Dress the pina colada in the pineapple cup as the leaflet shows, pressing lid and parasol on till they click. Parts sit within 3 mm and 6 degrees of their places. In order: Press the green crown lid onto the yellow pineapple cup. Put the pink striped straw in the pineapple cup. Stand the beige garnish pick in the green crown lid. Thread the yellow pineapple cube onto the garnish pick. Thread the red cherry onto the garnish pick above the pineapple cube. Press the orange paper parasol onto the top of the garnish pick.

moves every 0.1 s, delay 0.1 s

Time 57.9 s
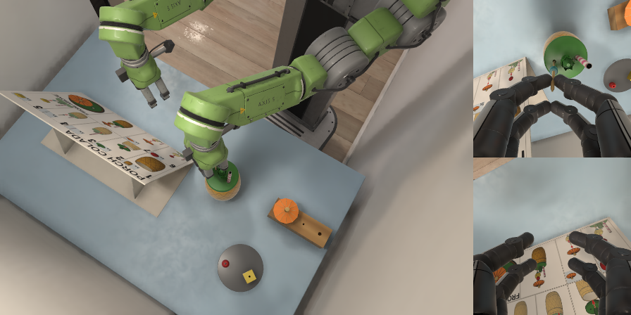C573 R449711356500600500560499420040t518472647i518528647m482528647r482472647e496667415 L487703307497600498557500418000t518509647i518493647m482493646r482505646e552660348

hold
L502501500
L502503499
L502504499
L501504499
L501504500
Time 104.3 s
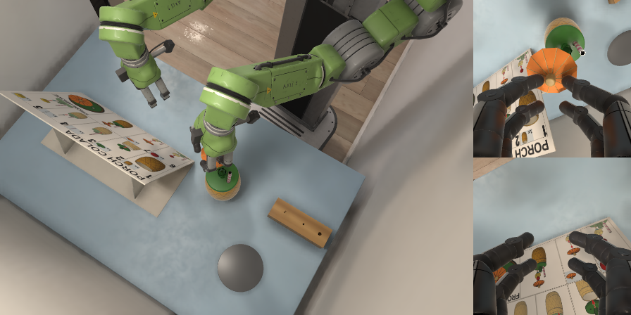C573 R449711356500600500560499420040t518472647i518528647m482528647r482472647e496667415 L488693309482598492540500408020t518518647i518482647m482483646r482517647e560660352

Lt500495500i500506500m500505500r500495500
Lm500505500
Lt500495500i500506500m500505500r500495500
Lt500495500i500505500m500505500r500495500
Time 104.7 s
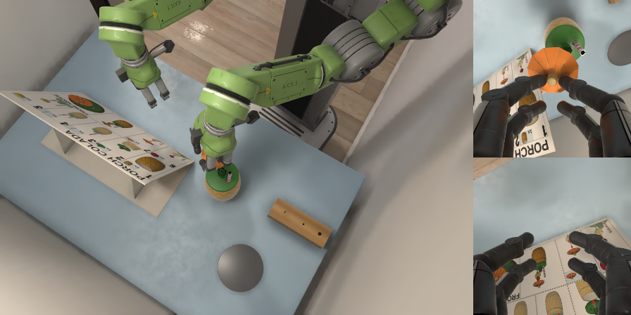C573 R449711356500600500560499420040t518472647i518528647m482528647r482472647e496667415 L488693309482598492540500408011t518514647i518487647m482486647r482514647e560660352

Lt500497499i500505498m500504499r500495499
hold
Lt500496498i500507497m500504498r500496498
Li500506498m500503499
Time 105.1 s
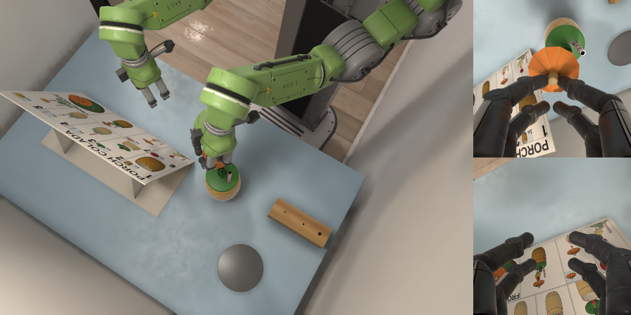C573 R449711356500600500560499420040t518472647i518528647m482528647r482472647e496667415 L488693309482598492540500408008t518513647i518489647m482491646r482508646e560660352

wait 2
L501498500
L501497499
L500497497
L499499495
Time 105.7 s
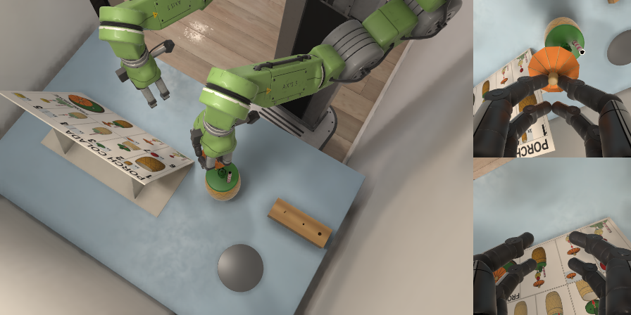C573 R449711356500600500560499420040t518472647i518528647m482528647r482472647e496667415 L488693309482598492540500408008t518512647i518489647m482492645r482507645e560660352

L499500494
L499499495
hold
hold
